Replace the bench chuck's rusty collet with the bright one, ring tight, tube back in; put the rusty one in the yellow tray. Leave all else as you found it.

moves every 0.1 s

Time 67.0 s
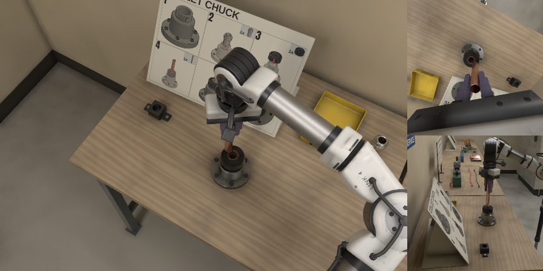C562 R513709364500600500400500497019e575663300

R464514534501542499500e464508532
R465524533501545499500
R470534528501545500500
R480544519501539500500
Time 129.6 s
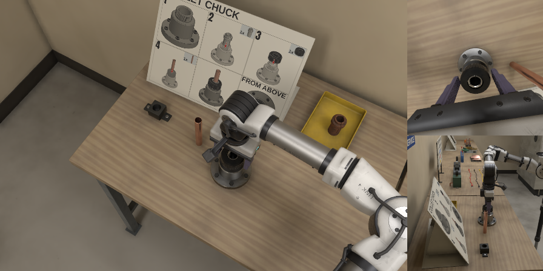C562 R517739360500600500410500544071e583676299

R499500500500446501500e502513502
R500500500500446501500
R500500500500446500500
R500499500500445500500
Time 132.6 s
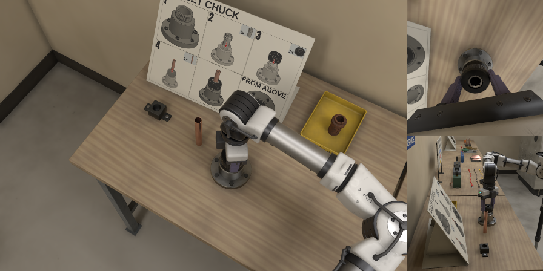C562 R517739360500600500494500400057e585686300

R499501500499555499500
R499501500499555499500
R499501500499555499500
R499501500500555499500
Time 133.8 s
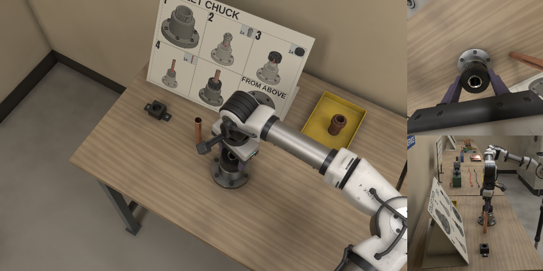C562 R517739360499600500441499581057e583674298

R500501500499555498500
R500501500499555499500
R501501500499555499500
R501501499499551499500
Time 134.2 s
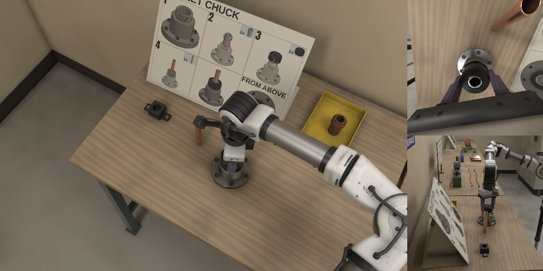C562 R517739360499600501518499598057e581668297

R500501499499532499500
R500501499498512499500
hold
R500501499499500500500
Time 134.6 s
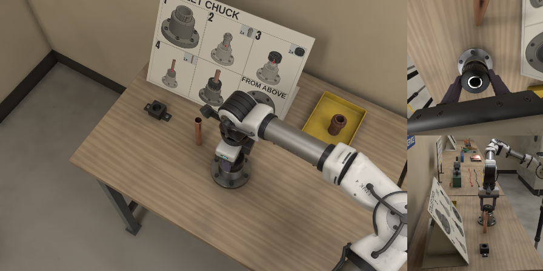C562 R517739360500600501546499589057e580665297

hold
hold
R500501499499499500513
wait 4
R500500500
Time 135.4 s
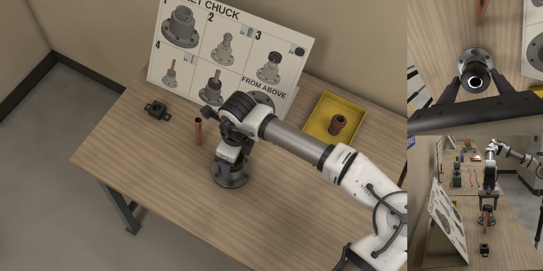C562 R517739360500600500546500589070e580665297

R500499500500496500500
R500499500500477500500
R500500500500457500500
R500500501499447501500e506518503
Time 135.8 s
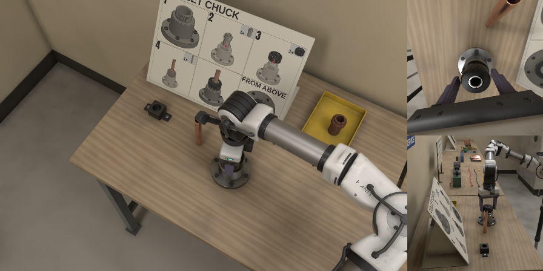C562 R517739360500600500515500599070e581668298

R500500501499445501500
R500500500500445501500
R500500500501445500500
R500500500500445500500
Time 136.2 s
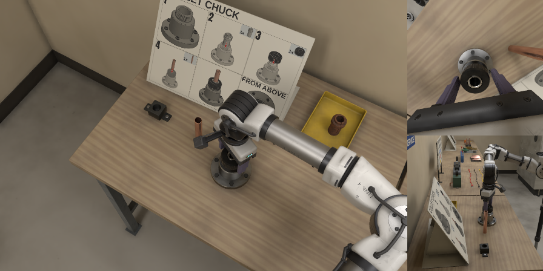C562 R517739360500600500438500579070e583674299

R500501500500445500500
R500500500500445501500
R500500500500445501500
R500500500500445501500
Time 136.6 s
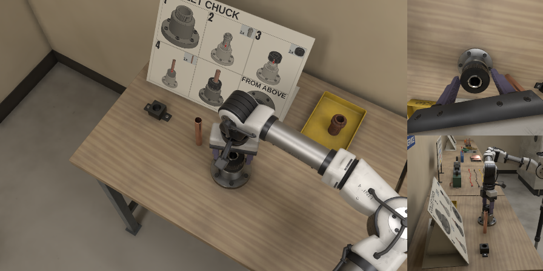C562 R517739360500600500400500509070e584679299

R500500500500445500500e501512502
R500500500500445500500
R500500500500445500500
R500500500500445501500
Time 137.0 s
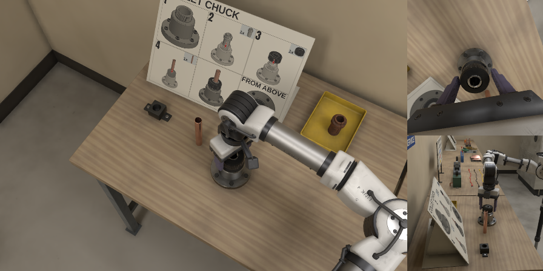C562 R517739360500600500426500433070e584683300

R500500500500445501500
R500500500500445500500
R500500500500445500500
R499500500499445500500
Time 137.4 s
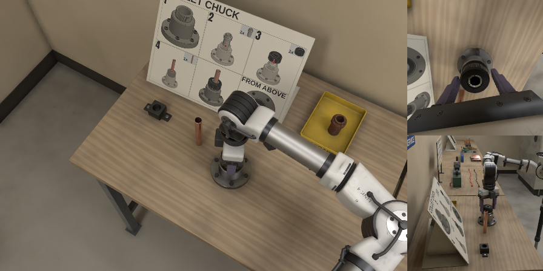C562 R517739360500600500498500400070e585686300

R500500500499445500500
R500500500500445501500
R500500500500449501500
R500500500500468500500e500506501
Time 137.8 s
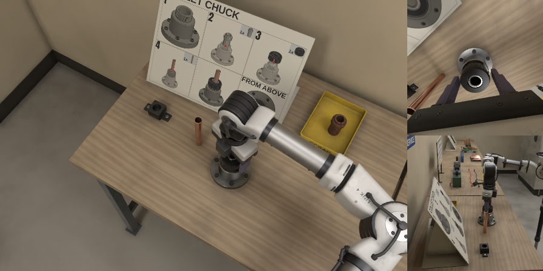C562 R517739360500600500570500428070e585689301

R500500500500488500500
hold
hold
R500500500500500500460
R500500500500500500460
R500500500500500500460
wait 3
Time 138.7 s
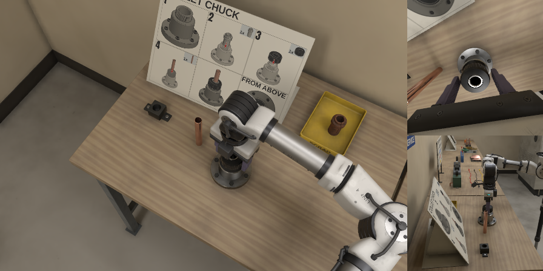C562 R517739360500600500577500436070e585690301

hold
hold
R500500501500500500460
R500500501500500500490
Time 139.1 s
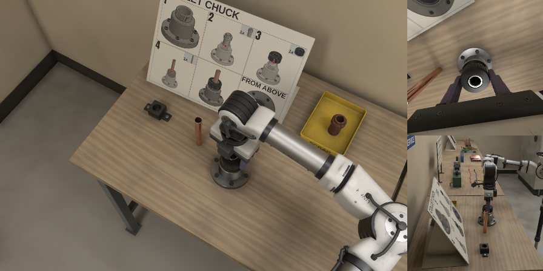C562 R517739360500600500577500436058e585690301

R500500501500504500490
R500500501500523500490
R500500501500543499500
R500501501500554499500
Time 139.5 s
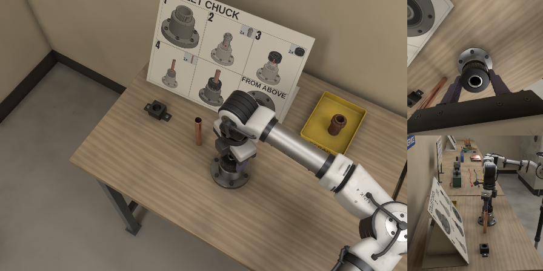C562 R517739360500600500545500411058e585689301

R500501500500556499500
R500501500500556499500
R500501500500555499500e499495500
R500501500500555499500
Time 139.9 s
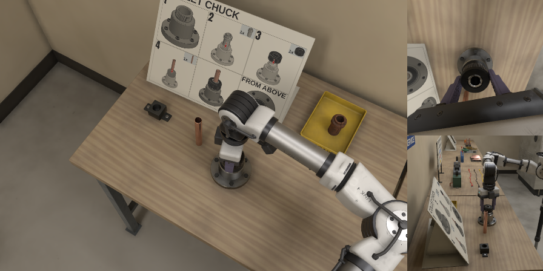C562 R517739360500600500464500407058e584686300

R500501500500555499500
R500501500500555499500
R500501500500555499500
R500501500500555499500
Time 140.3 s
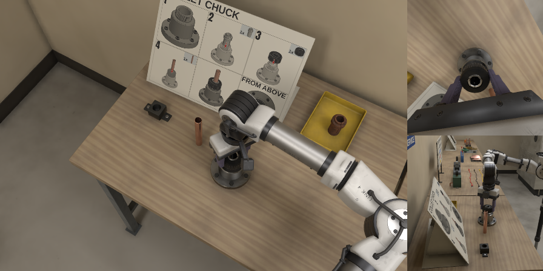C562 R517739360499600500408499462058e584682300

R500501499500555499500
R500501499500555499500
R500501499500555499500e498490499
R500501499500555498500
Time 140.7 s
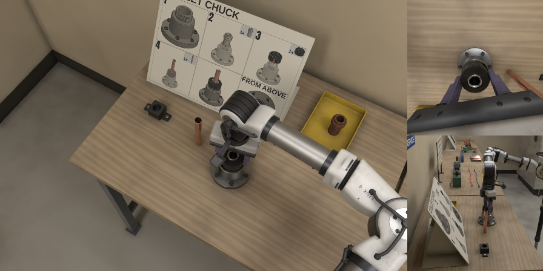C562 R517739360499600500405499532058e584678299

R499501499499555498500
R499501499499555499500
R499501499499555499500e496490500
R499501499499555499500
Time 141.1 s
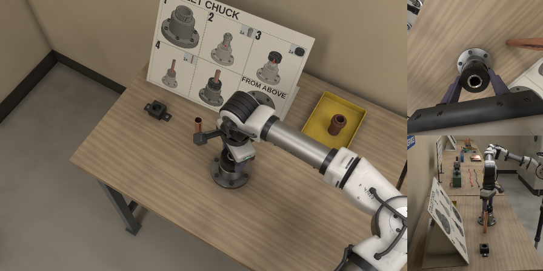C562 R517739360499600501468499595058e583673298

R499501499499555499500
R499501500499555499500
R499501500499552499500
R499500500499533499500
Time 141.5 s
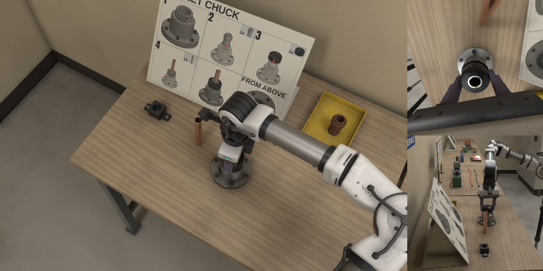C562 R517739360500600500542499591058e581667297

hold
hold
hold
R499500500499500501512
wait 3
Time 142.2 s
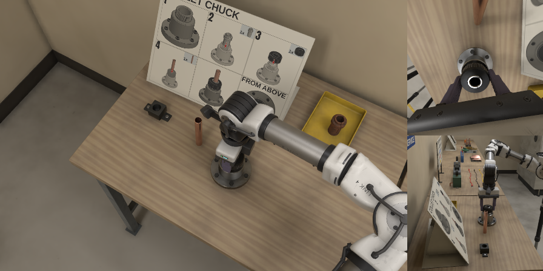C562 R517739360500600500546500589058e580666297

hold
hold
R500500500500487500500
R500500500500465500500
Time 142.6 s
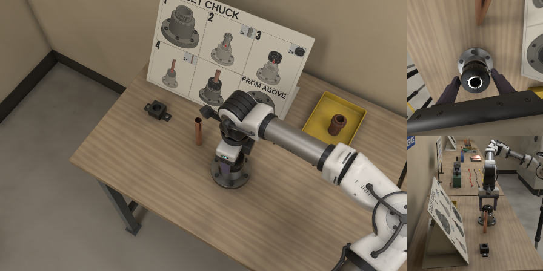C562 R517739360500600500540500592070e580667298

R500500500500450500500e505516503
R500500501500446500500
R500501500500445501500
R500500500500444501500
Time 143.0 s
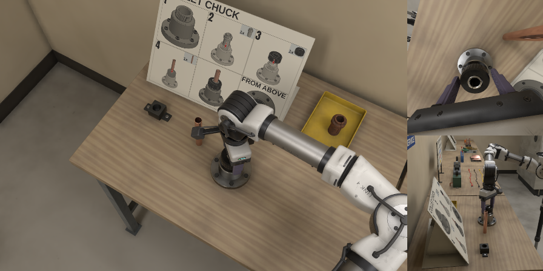C562 R517739360500600500465500594070e582673299

R500500500500444500500
R500500500500445500500
R500500500500445501500
R501500500500445500500
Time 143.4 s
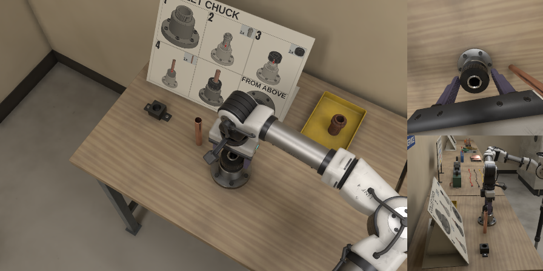C562 R517739360500600500407500538070e584678299

R500500500500445500500
R499500500499444500500
R500500500500444501500
R500500500500445501500e502512501
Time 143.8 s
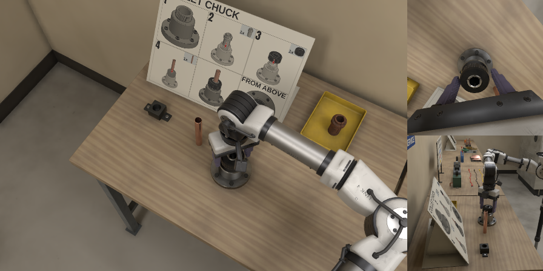C562 R517739360500600500410500457070e584682300

R500500500500445500500
R500500501500445500500
R500501500499445500500
R500500500499444501500
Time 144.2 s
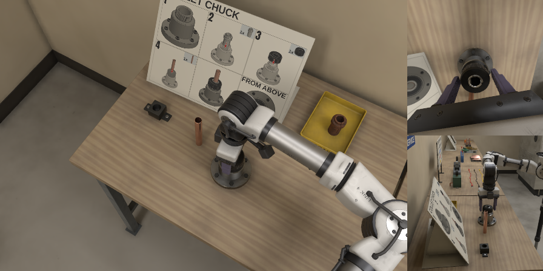C562 R517739360500600500469500405070e584686300

R500500500500444501500
R500500500500445500500
R500500500500445500500
R500500500500445501500
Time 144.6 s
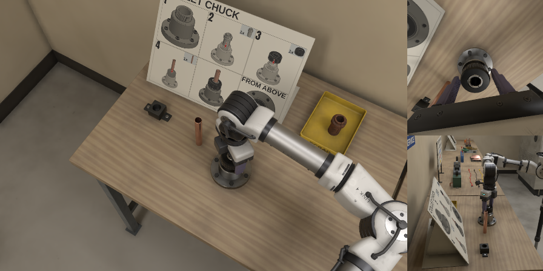C562 R517739360500600500549500413070e584688301

R500500500500445501500e500508501
R500500500500444500500
R500500500500456500500
R500500500500479500500
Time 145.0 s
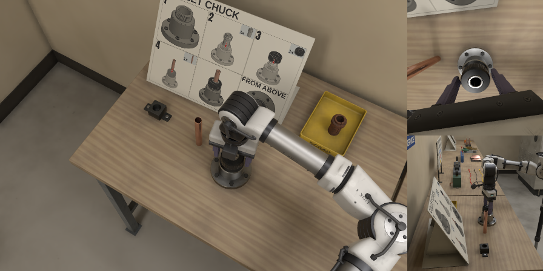C562 R517739360500600500596500470070e585691301

hold
hold
R500500500500500500460
R500500500500500500460
R500500500500500500460
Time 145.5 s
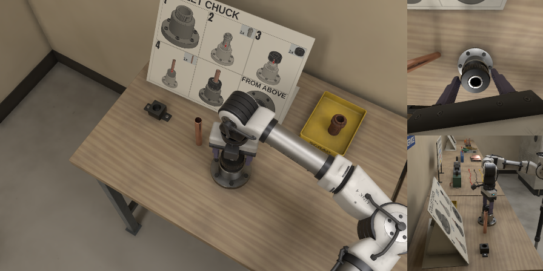C562 R517739360500600500597500475065e585691301

R500500500500500500460
R499500500500500500490
R499500500500500500490
R499500500500504500490
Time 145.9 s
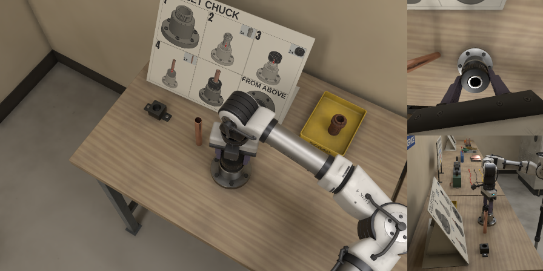C562 R517739360500600500597500474057e585691301

R499500500500521500500
R499500500500541500500
R499500500500551499500e499498501
R499500500500552499500
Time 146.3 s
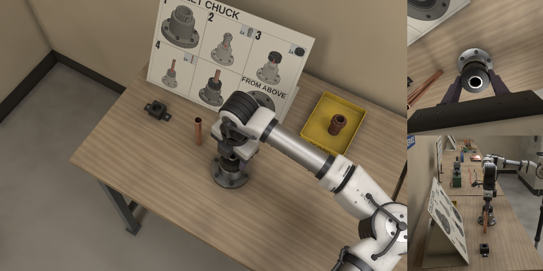C562 R517739360500600500566500425057e585690301

R499500500500552499500
R499500500500553499500
R499500500500553499500
R499500500499553499500
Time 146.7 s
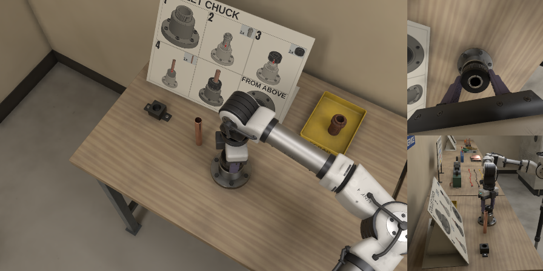C562 R517739360500600500495500400057e585688300

R499500500499553499500
R499500500499553499500
R499500500499552499500
R499500500500552499500
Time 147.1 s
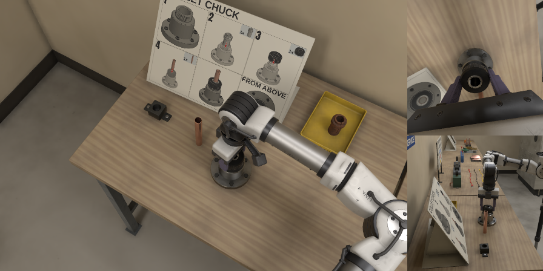C562 R517739360500600500427500432057e584684300

R499500500500553499500
R499500500500553499500
R499500500500553499500
R500500500500553499500e498493500
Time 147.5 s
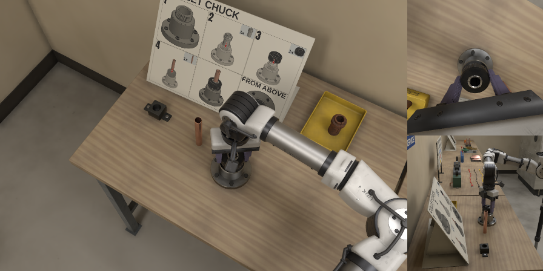C562 R517739360499600500400499502057e584680299

R500500500500553499500
R500500500500553499500
R500500500499552498500
R500500500499551498500
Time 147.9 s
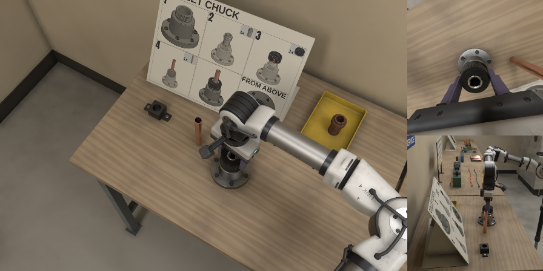C562 R517740360499600500430499572057e584677299

R500500500499546498500
R500500500499540498500
R500500500499535498500
R500500500499530499500
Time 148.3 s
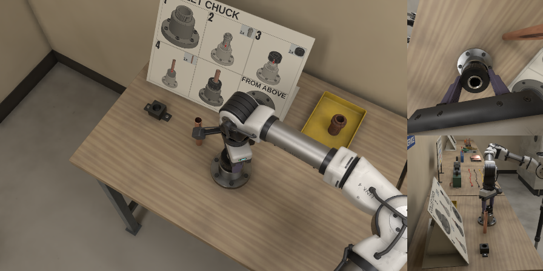C562 R517740360499600501480499598058e583673298

R500500500499524499500
R500500500499521499500
R500500500499515499500
hold
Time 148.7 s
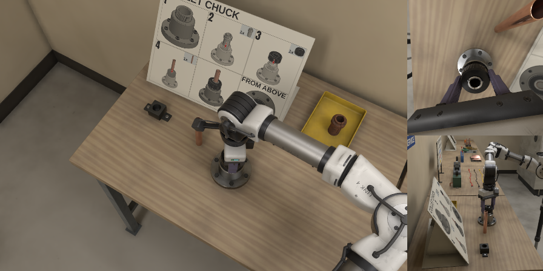C562 R517740360500600500502500600058e582670298

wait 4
R502500500
hold
hold
R502500500499502500516
hold
hold
hold
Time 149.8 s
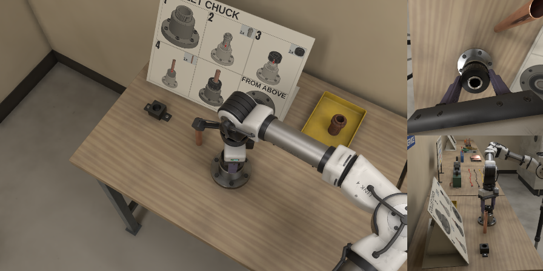C562 R517740360500600500503500600067e582670298

hold
hold
hold
hold
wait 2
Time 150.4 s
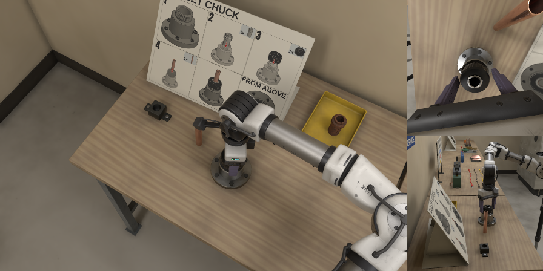C562 R517740360500600499504501600074e582670298

hold
R499500500
hold
R499500500
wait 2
R500483500500494500500
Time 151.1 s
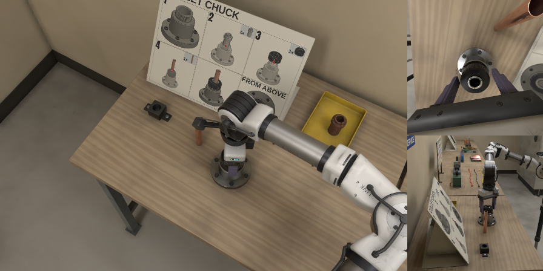C562 R517740360500600499504501600074e581670298

R499466501500488500500e499492497
R496456505500483500500
R490456510500479500500
R480462519500477500500
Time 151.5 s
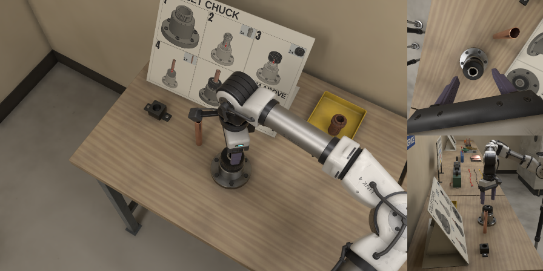C562 R515723362500600500480500598074e579666299

R472470526500477500500
R466482531500478500500
R465492533500478500500
R469504529500481500500
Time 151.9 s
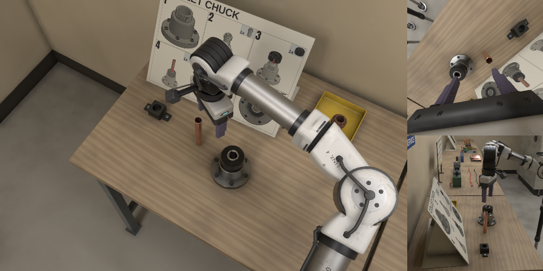C562 R502714375500600499449501586074e564666310

R476513523500486500500
R487516513501492500500
R496514504
R500508500
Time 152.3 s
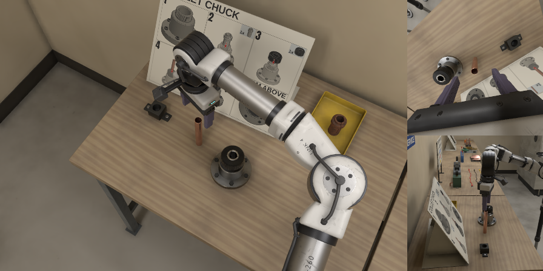C562 R495719381500600500437501578074e557670316

hold
hold
hold
hold
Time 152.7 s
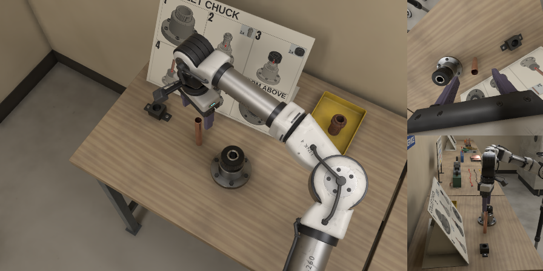C562 R495720381500600500437500578074e557670316

R500512500500500501476
R500525500
R501534500
R500533500
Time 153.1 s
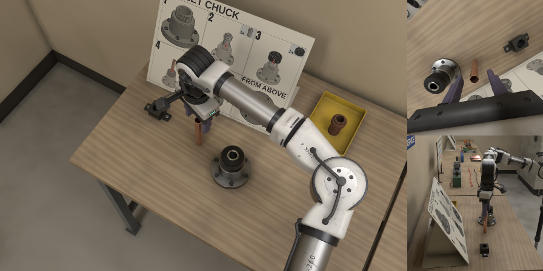C562 R495731381499600500437500578050e559674316

R500526500
R500516500
R500508500
hold
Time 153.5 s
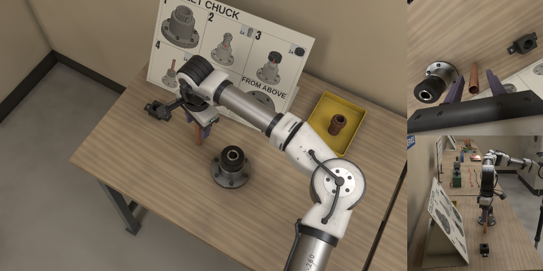C562 R495737381499600500437500578050e559678317

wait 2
R500499500500500500460
R500500500500500500460
R500500500500500500460
hold
R500500500500500500460
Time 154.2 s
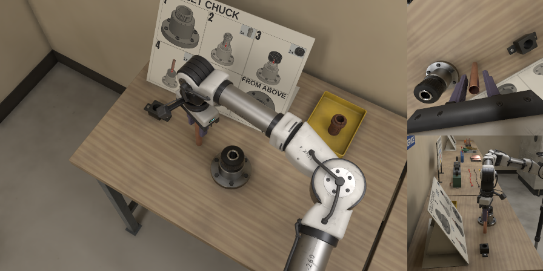C562 R495737381499600500437500578027e559678317

R500500500500500500472
hold
hold
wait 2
R500488500
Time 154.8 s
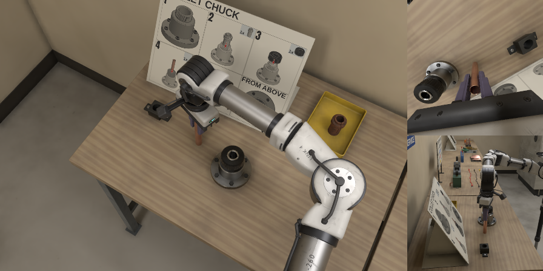C562 R495737381499600500437500578019e559678317

R500475500
R500465500
R500462500
R500466500
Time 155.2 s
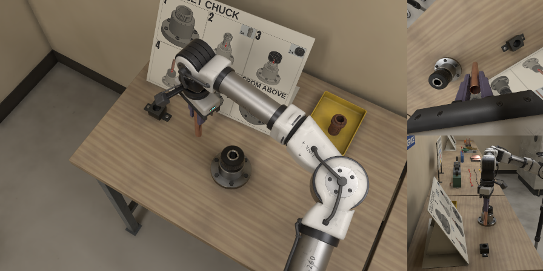C562 R495722381499600500437499578019e558671316

R500475500
R500487500
hold
hold
hold
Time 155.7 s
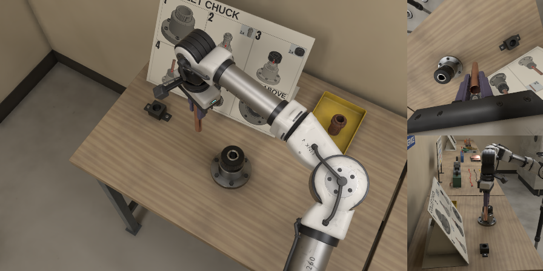C562 R495717381499600500437500578019e557668315

R505489495500489500500
R512478489500476500500
R522472481500465500500e521495487
R528473474499458500500
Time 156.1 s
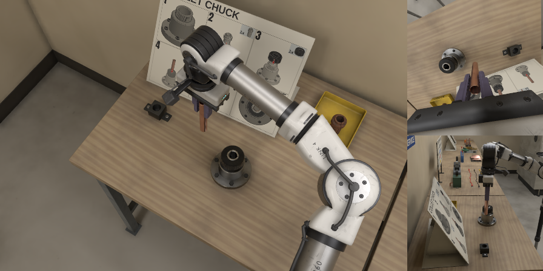C562 R500709376500600500416499555019e562666312

R533479469499455500500
R534488467499456500500
R530501471499462500500
R523512478499470500500
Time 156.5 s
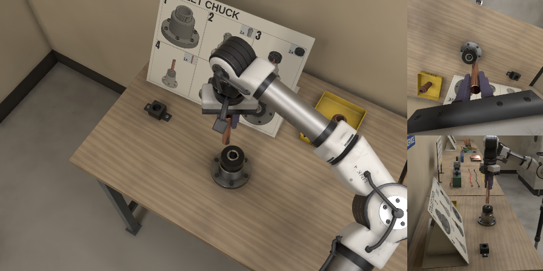C562 R514704363500600500400500496019e576668302

R513517487499483500500
R505515495499494500500
R501509500
hold
